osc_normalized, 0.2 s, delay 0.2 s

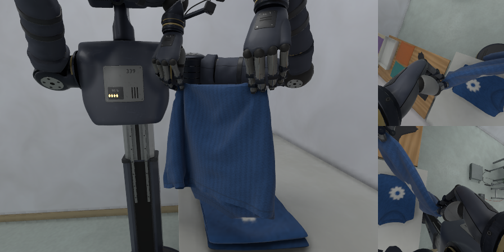R 212 175 432, -37 21 -91, 78 -45 -42, 0, tips 12 41 123, 22 51 126, 1 51 127, -13 47 122, -27 49 109. L 389 326 433, -35 24 -90, -75 51 43, 0, tips 23 -37 124, 22 -53 127, 4 -49 125, -13 -47 122, -28 -48 109. Base. Camera 791 140 447, -97 10 -23, 11 99 -2

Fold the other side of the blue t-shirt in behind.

[0.000, 0.000, 0.000, 0.000, 0.000, 0.000, 1.00, 0.000, 0.000, 0.000, 0.000, 0.000, 0.000, 0.000, 0.000, 0.000, 0.000, 0.000, 0.000, 0.000, 0.000, 0.000, 0.000, 0.000, 0.000, 0.000, 0.000, 0.000, 1.00, 0.000, 0.000, 0.000, 0.000, 0.000, 0.000, 0.000, 0.000, 0.000, 0.000, 0.000, 0.000, 0.000, 0.000, 0.000, -0.108, 0.000, 0.001]
